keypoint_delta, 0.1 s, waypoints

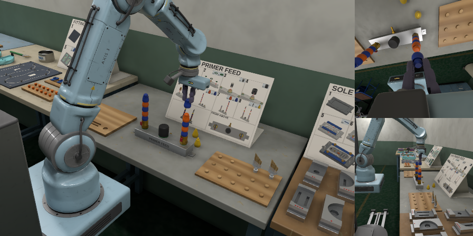R 61 432 965, 0 100 0, 84 0 -55, 17. Base. Camera 662, 3 47 88, 100 -7 0

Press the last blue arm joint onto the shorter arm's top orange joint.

R500513500508500495493500505 B500501500
